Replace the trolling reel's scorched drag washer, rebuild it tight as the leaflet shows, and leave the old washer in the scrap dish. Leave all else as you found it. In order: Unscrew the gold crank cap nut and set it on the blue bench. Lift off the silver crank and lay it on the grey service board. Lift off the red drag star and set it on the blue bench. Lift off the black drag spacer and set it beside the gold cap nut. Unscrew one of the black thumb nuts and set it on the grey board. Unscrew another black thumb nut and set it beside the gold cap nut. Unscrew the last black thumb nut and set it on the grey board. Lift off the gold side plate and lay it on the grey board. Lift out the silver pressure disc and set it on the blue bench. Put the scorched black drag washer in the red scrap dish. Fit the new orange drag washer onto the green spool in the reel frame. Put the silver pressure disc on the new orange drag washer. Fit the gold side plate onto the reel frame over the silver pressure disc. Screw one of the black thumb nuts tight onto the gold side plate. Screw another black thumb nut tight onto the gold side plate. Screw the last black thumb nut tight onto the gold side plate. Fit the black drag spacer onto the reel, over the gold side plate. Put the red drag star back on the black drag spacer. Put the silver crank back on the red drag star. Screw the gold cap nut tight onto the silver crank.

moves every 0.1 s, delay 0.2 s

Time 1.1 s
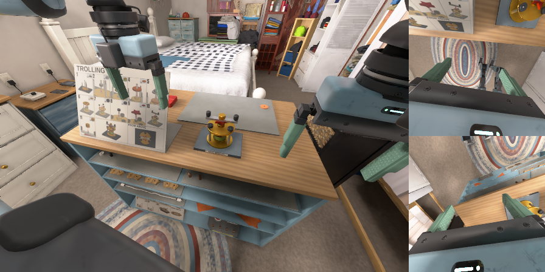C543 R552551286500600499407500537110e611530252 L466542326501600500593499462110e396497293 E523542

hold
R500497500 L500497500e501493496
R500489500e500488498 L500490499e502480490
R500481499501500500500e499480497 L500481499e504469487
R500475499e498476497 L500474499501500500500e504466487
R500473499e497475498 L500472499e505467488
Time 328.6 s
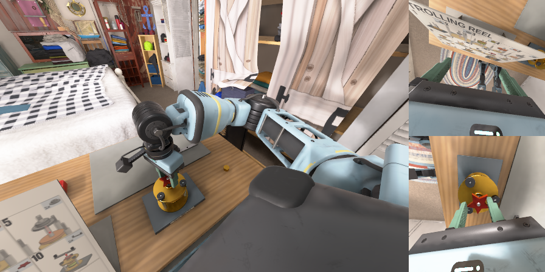C540 R475597312500600500418500558044e543555345 L396546244501600501574499567110e404491166 E458539

R501501501
R500501503
R499500501
R499500498
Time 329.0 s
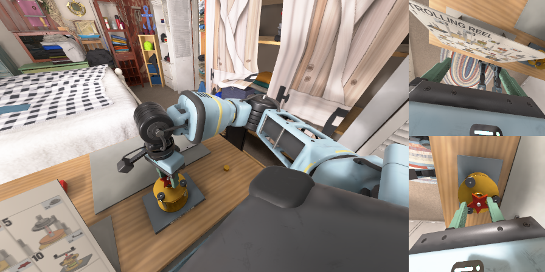C540 R475598312500600500418500558044e544555345 L396546244501600501574499567110e405491166 E458539

R500500498
R502501500500499500500
R502501502
R500500501
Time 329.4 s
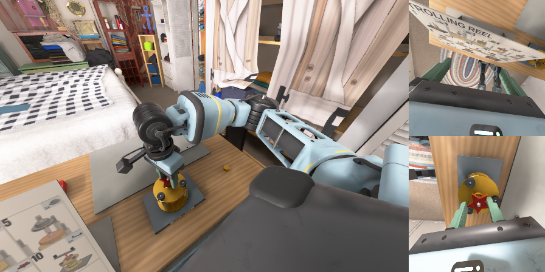C540 R475598312500600500418500558044e543555345 L396546244501600501574499567110e405491166 E458539

R497501501
R498502500
R500504500
R501505500
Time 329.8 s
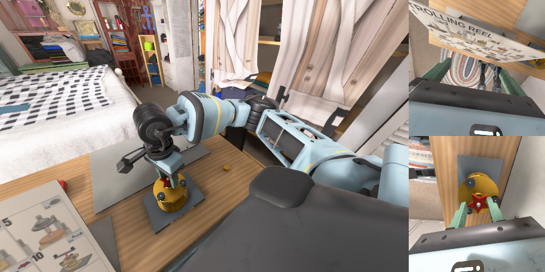C540 R475598312500600500418500557044e543555345 L396546244501600501574499567110e404491166 E458539

R501504500
R500504500
R500504500
R500504500
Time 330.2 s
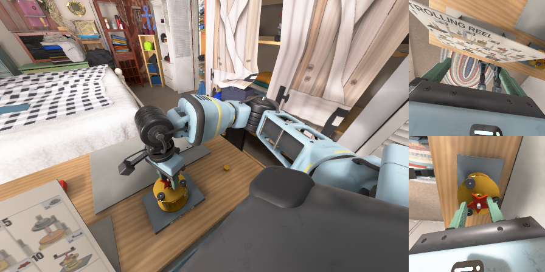C540 R475600312500600500418500557044e544556345 L396546244501600501574499567110e405491166 E458539

R500504500
hold
hold
hold
R500500500
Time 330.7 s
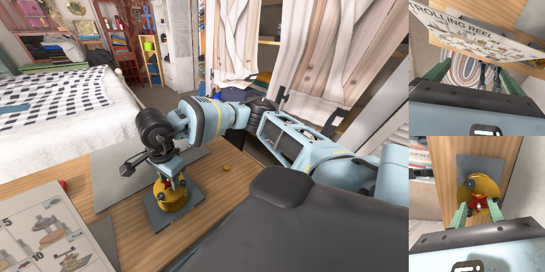C540 R475601312500600500418500557044e544557345 L396546244501600501574499567110e404491167 E458539

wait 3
R500502500500500500516
hold
R500495500499500499500
R500485501
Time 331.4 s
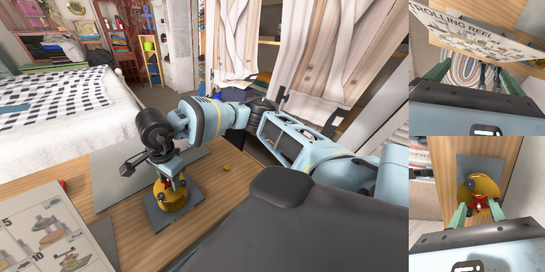C540 R475601312500600500418500557048e544557345 L396546244501600501574499567110e404491166 E458539

R500477504500501500500
R501475510500502500495
R503483526500504500500
R504493542500505500492
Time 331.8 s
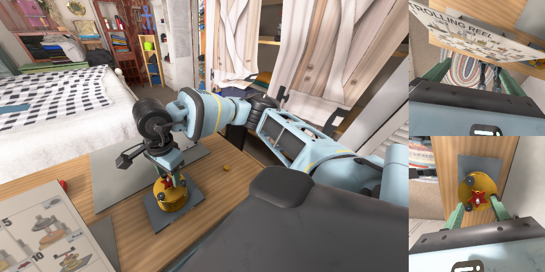C540 R475594313500600500419501558060e543554345 L396546244501600501574499567110e405491166 E458539

R504499550500506500500
R504500552500506500496
R505500551501506500500
R505500551501505500496
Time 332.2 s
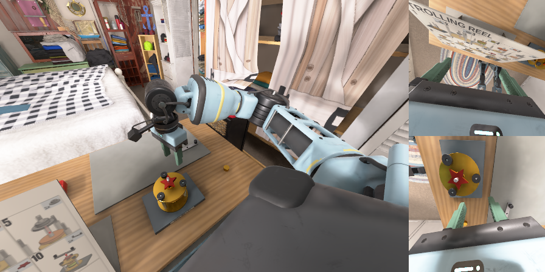C540 R476591332501600499423501564047e549552346 L396546244501600501574499567110e404491166 E458539

R504501551501505500500
R504504551500506500496
R504510550500506500500
R504517547501506500500
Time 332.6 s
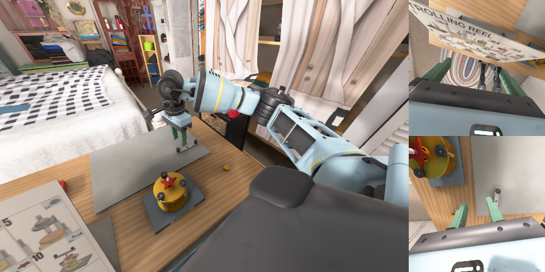C540 R478591354501600499429501570039e553552347 L396546244501600501574499567110e404491166 E458539

R503529537501507500500
R502539527501506500500
R501541519501505500500
R501536513501504501500
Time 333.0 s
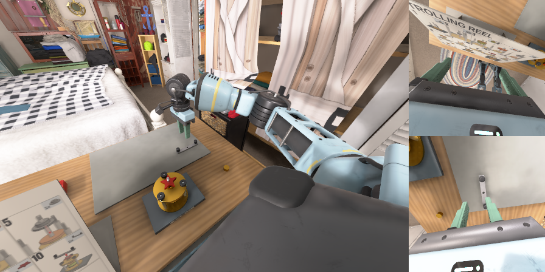C540 R480601372501600499436502577039e551554346 L396546244501600501574499567110e405491166 E458539

R500527508501503501500
R500518504501502500500
R500508502
R500503501
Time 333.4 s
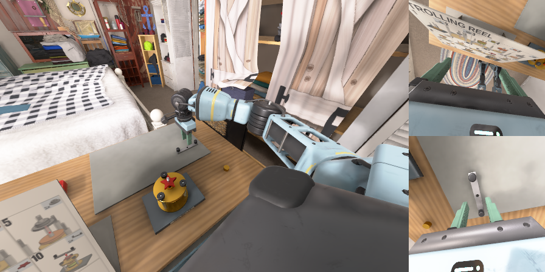C540 R480614377500600499441501580039e550560346 L396546244501600501574499567110e405491166 E458539

hold
hold
R499506499
R499513499
R500518499
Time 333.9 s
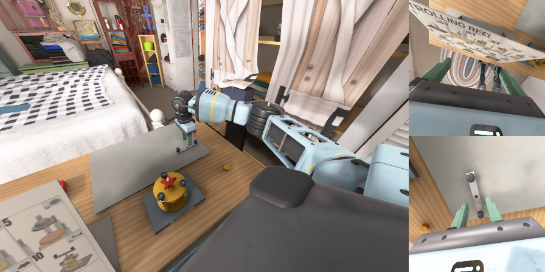C540 R480616378500600500441500581039e550561345 L396546244501600501574499567110e405491166 E458539

R500518500
R500515500
R500511500
R500506500
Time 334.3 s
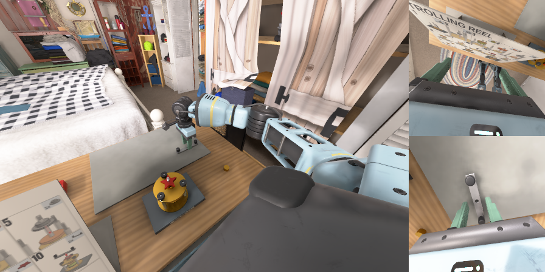C540 R480623378501600500441500581039e549564345 L396546244501600501574499567110e405491166 E458539

hold
hold
R500500500500500500470
hold
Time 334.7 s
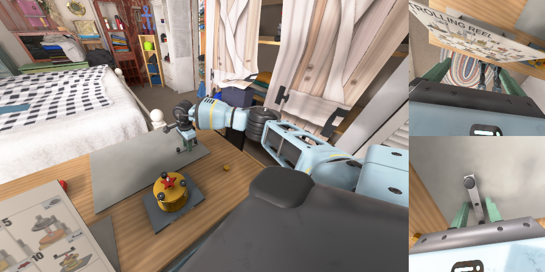C540 R480626378501600500441500581039e549565345 L396546244501600501574499567110e405491166 E458539

hold
hold
hold
hold
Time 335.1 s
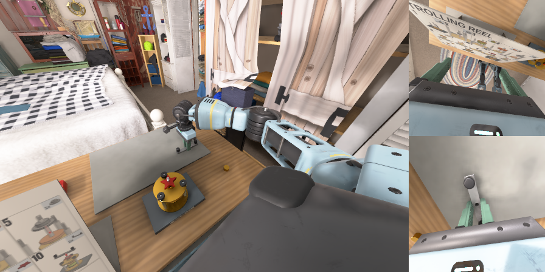C540 R480626378501600500441500581017e549565345 L396546244501600501574499567110e405491166 E458539

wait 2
R500492500500499500500e501493501
R500483499
R499471496500497500500
R499464491499494500500
R499454489500492500500
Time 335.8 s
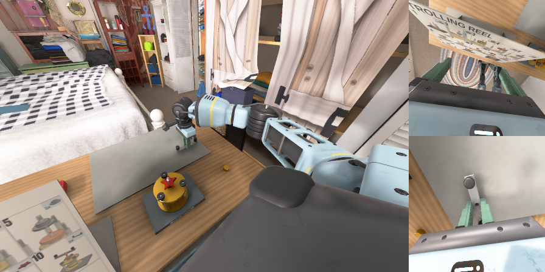C540 R480622377500600500440500580017e549563345 L396546244501600501574499567110e404491166 E458539

R499451488500491500500
R498451484499491500500
R498457477499491500500
R496468465500490500500
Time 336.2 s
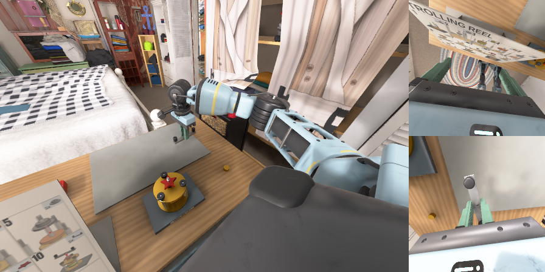C540 R479602373500600500430500572017e551556346 L396546244501600501574499567110e404491166 E458539

R495480455500489500500
R495490449500490499500
R495496448499491500500
R494500447499491500500
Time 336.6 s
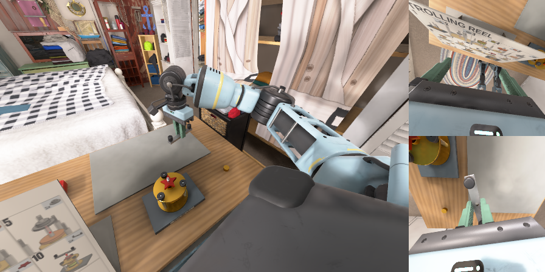C540 R478589356500600500420500560017e553551347 L396546244501600501574499567110e404491166 E458539

R494501447499491500500e492499500
R494501447499491500500
R494500448499491500500e484494498
R495501453499492500500e485490498
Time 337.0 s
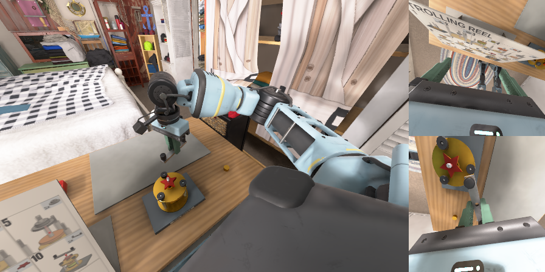C540 R476588333500600500413500549017e551550346 L396546243501600501574499567110e405491166 E458539

R496504461500493500500e486492498
R498509475500495499500
R498510488499497500500
R499508496
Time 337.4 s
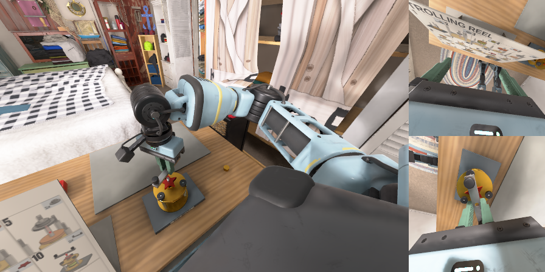C540 R474590314500600500408500538017e544548346 L396546244501600501574499567110e404491167 E458539

hold
hold
R500500500
R500501500
R501503501
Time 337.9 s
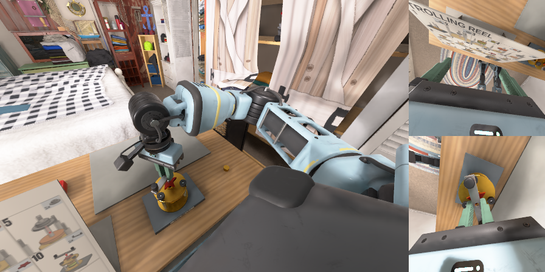C540 R474592313500600499407500537017e543549345 L396546244501600501574499567110e404491166 E458539

R501504501
R501505500501504500500
R500504500501512500500
R500503500500517500500
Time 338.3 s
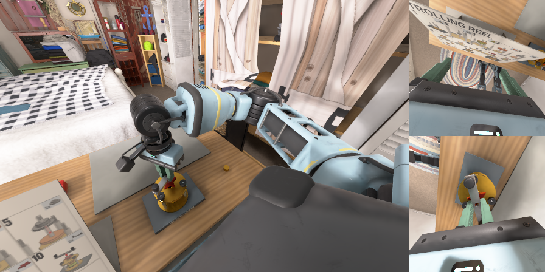C540 R474594313500600500407500538017e543550345 L396546244501600501574499567110e404491166 E458539

R500502500499518500500
R500502500500518500500
R500501500500518500500
R500502500500519500500
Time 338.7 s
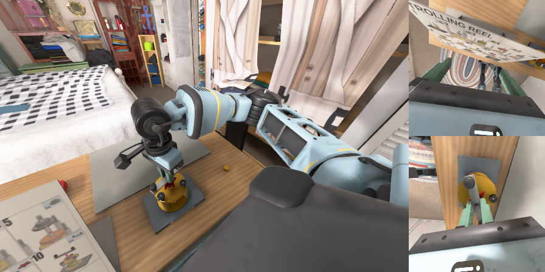C540 R474595313500600500419500559017e543551345 L396546244501600501574499567110e404491166 E458539

R500503500500519500500
R500504500500513500500
R500505500500505500500
R500505500
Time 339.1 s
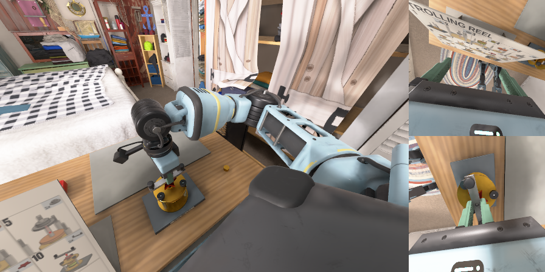C540 R474596313500600500439500579017e543551345 L396546244501600501574499567110e404491166 E458539

R500504500
R500504500
R500505500
R500504500
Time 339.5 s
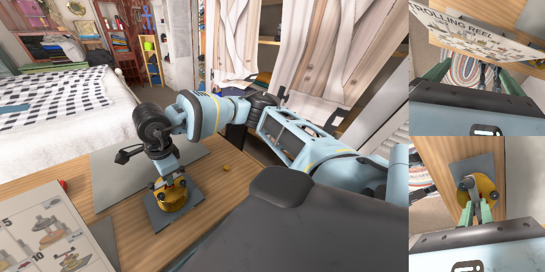C540 R474598313500600500440500580017e543552345 L396546244501600501574499567110e404491166 E458539

hold
hold
R500500500
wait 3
R500501500500500500517
hold
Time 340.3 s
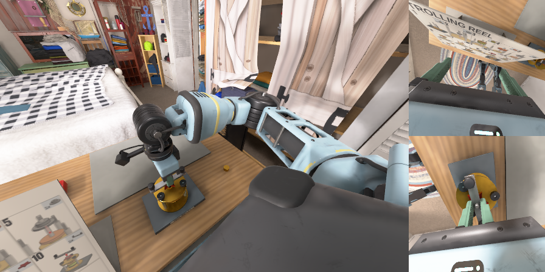C540 R474599313500600500440500580017e543553345 L396546244501600501574499567110e404491166 E458539

R500495500
R500485501
R503476502
R508472504500501501500
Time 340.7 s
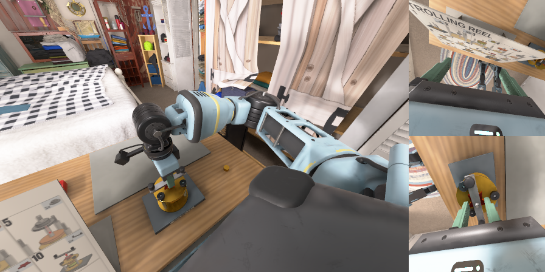C540 R474598313500600500440500580034e543553345 L396546244501600501574499567110e405491166 E458539

R522481513
R536492523500502500505
R544499528
R545500529499502500500
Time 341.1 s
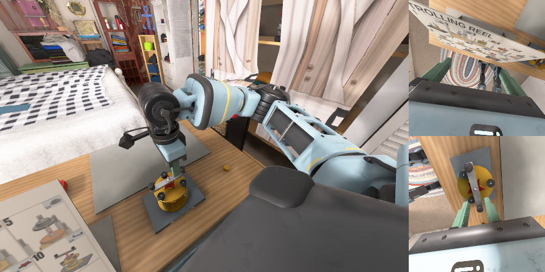C540 R479589316499600500441499581034e548548346 L396546244501600501574499567110e405491167 E458539

R545500528e555499494
R544501528500502499500e552498491
R544503528e549499487
R544508528500502500500
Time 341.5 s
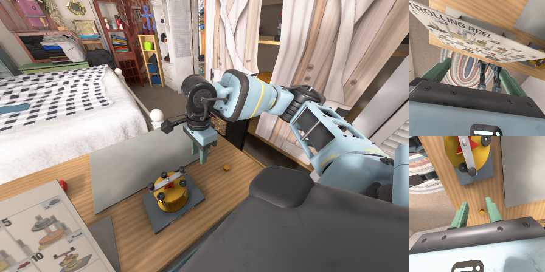C540 R498588328499600499443500582039e572548345 L396546244501600501574499567110e404491166 E458539

R541518526500502500500
R535529522500502499500
R524539517501502500500
R515546511501502500500
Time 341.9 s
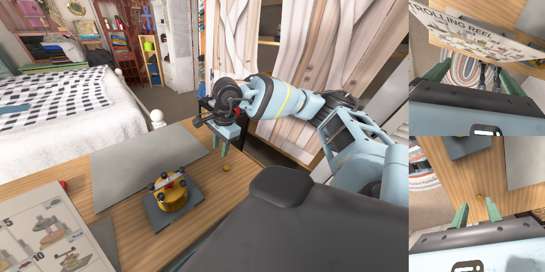C540 R518595341500600499446501584039e593550339 L396547244501600501574499567110e404491167 E458539

R510546507
R508540505500501500500
R506529504
R504518502500501500500
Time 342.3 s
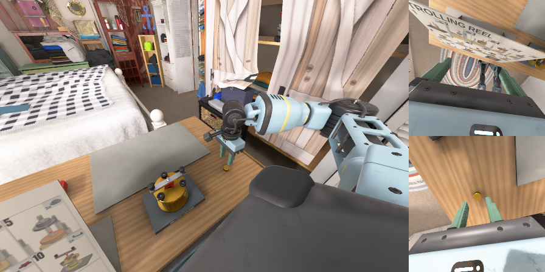C540 R525614346500600500448500585039e601553335 L396546244501600501574499567110e404491167 E458539

R502509501
hold
hold
hold
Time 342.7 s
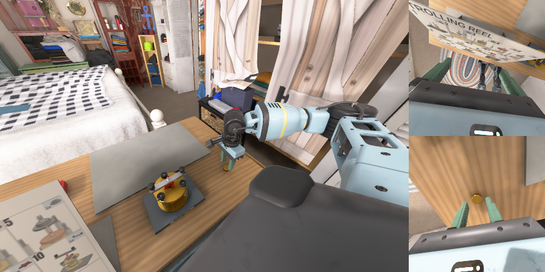C540 R527621347500600499449501586039e602555334 L396546244501600501574499567110e404491167 E458539

R499504500501500500500
R499509499
R500512499
R500512500
R500511500
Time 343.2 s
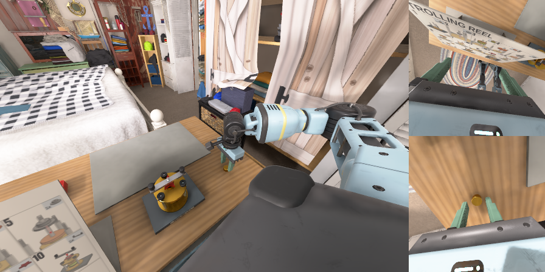C540 R526623346500600500449500586039e602556334 L396546244501600501574499567110e404491167 E458539

R500508500
R500504500
hold
hold
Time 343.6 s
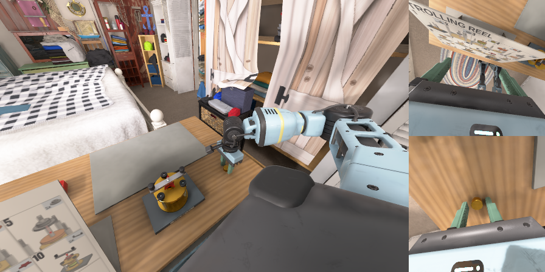C540 R527627347500600500449500586039e601557334 L396546244501600501574499567110e404491167 E458539

R500500500500500500476
hold
hold
hold
hold
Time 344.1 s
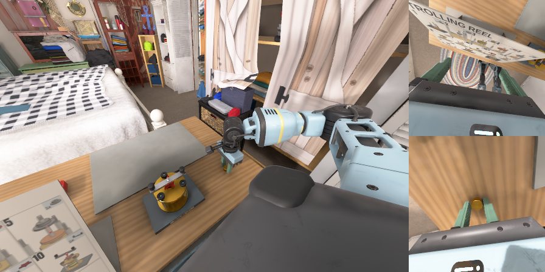C540 R527627347500600500449500586025e601557334 L396546244501600501574499567110e404491167 E458539

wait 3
R499492500500499500500
R499483499500496500500
R497472497500487500500
R494463496500477499500
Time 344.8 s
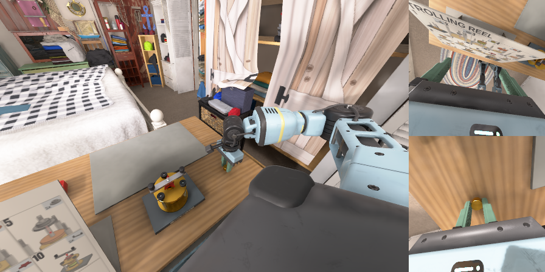C540 R526625346500600500448500585025e601557334 L396546244501600501574499567110e404491167 E458539

R492455495500471499500e494488505
R491450494500467500500
R489449493500465500500
R485453490500464499500
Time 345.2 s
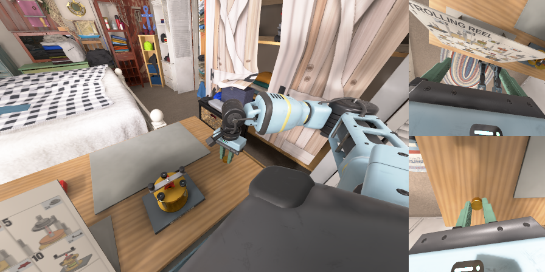C540 R524607344500600500421500561025e601552335 L396546244501600501574499567110e405491166 E458539

R474464484500462499500
R463476477500460499500
R458488473500461499500
R456495472500464500500e452498515
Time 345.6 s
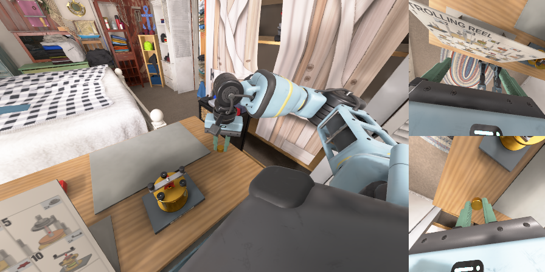C540 R515589339500600501400500509025e593549339 L396546244501600501574499567110e404491166 E458539

R455499472500466500500e451497512
R455500472500466500500
R455500472500466500500
R456501473500467500500
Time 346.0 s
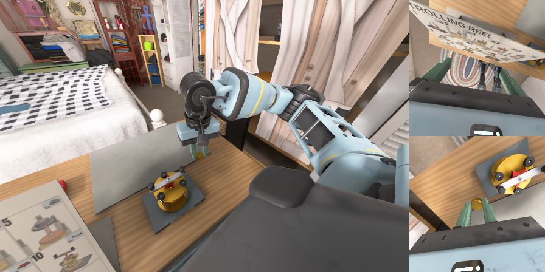C540 R496587326501600501411501455025e571548346 L396546244501600501574499567110e404491166 E458539

R461503475500469500500
R468506479500472501500
R480510488500481501500
R492512495500490500500
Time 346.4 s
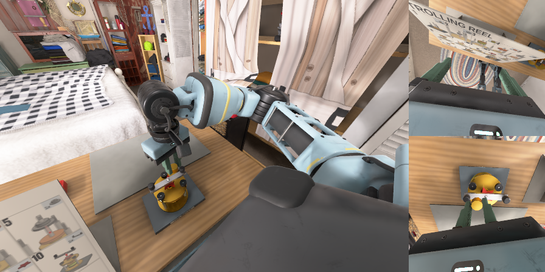C540 R478588315501600500443501418025e548549346 L396546244501600501574499567110e405491166 E458539

R499508499500496500500
R500503500
hold
hold
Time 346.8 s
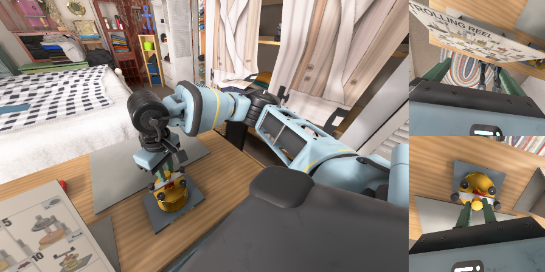C540 R474592313500600500455501411025e542551345 L396546244501600501574499567110e405491166 E458539

hold
R501502500
R502504499500498500500
R502504499500492500500
R501504500500486500500
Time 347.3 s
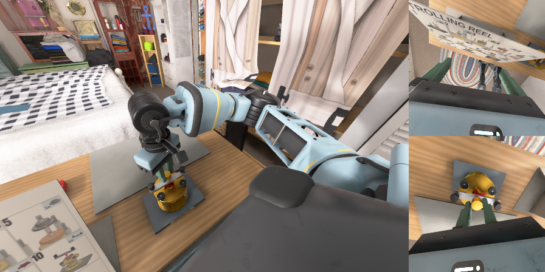C540 R474592313500600500455500411025e542551345 L396546244501600501574499567110e405491166 E458539

R500503501500483500500
R500502501500482500500
R500503500500482500500
R500503500500482500500
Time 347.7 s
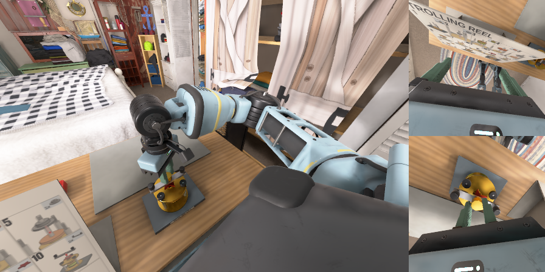C540 R474594313500600500475500403025e543552345 L396546244501600501574499567110e405491166 E458539

R501504500500481500500
R501505500500482499500
R501504500500489499500
R501503500
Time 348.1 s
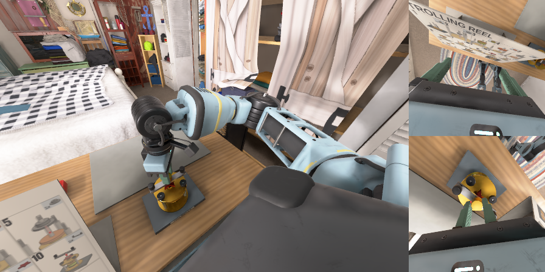C540 R474595313499600500503500400025e543553345 L396546244501600501574499567110e405491166 E458539

hold
hold
R501504500499522499500
R501504500499546499500
R501503500499556499500
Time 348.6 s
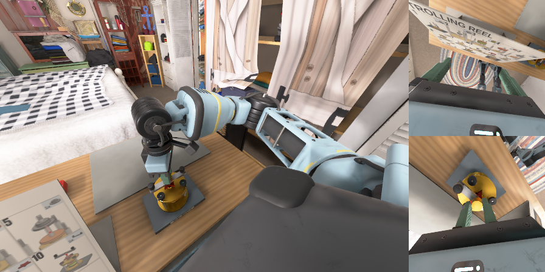C540 R474595313500600500509500400025e543554345 L396546244501600501574499567110e404491167 E458539

R501503500499558500500
R501503500499558500500e501499500
R501503500499558500500
R501503500499558500500
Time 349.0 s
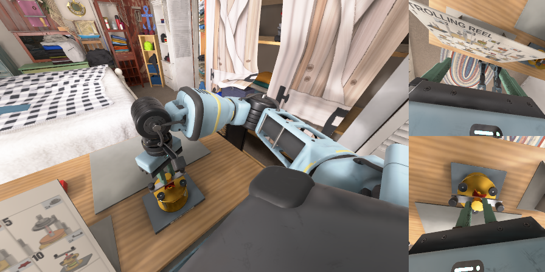C540 R474595313500600500438500421025e543554345 L396546244501600501574499567110e405491167 E458539

R502503500499558499500
R502503501499558499500
R502503501499558500500e502499500
R502503501500558500500
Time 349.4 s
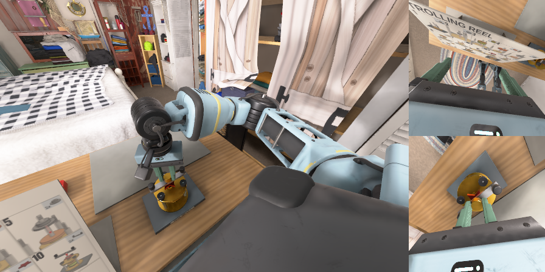C540 R474595313500600500401500484025e543554345 L396546244501600501574499567110e405491167 E458539

R502502501500558499500
R503502500500557499500
R503502500500557499500
R503502500499558499500
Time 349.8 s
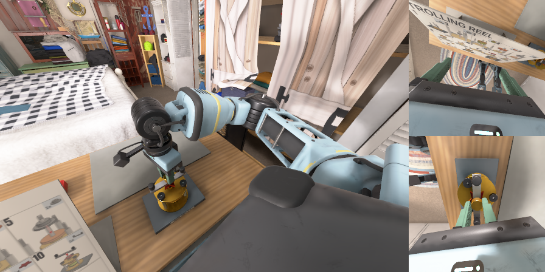C540 R474595313500600500431500572025e543554345 L396546244501600501574499567110e405491167 E458539

R503502500499558499500e501499500
R503502500499558499500
R503502500500558499500
R503502499499558499500
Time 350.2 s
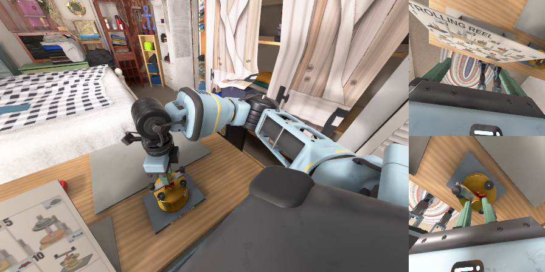C540 R474595313500600500509500600025e543554345 L396546244501600501574499567110e405491167 E458539

R503502499499557499500
R503501499499557499500e500498500
R503501499499558499500
R502501499499558499500
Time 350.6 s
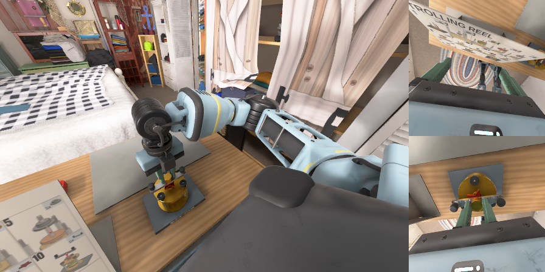C540 R474596313500600500581500559025e543555345 L396546244501600501574499567110e405491166 E458539

R502501499499557499500
R502501499499556500500
R502501499500538500500
R502501499500516499500
